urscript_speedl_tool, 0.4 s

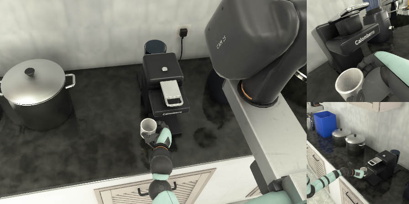R 52 928 560, -53 58 62, 76 1 65, 56, tips 15 12 124, 24 85 126, 5 82 125, -12 43 56, -28 41 51. Camera 1026, 5 80 60, 100 -7 0

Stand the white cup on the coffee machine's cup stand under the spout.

speedl(in_tool([-0.091, 0.165, -0.104, 0.01, -0.02, -0.04]), a=5)
rq_move(145)
set_thumb([0.000, 0.000, 0.000])
set_index([0.000, 0.000, 0.000])
set_middle([0.000, 0.000, 0.000])
set_ring([0.000, 0.000, 0.000])
set_little([0.000, 0.000, 0.000])
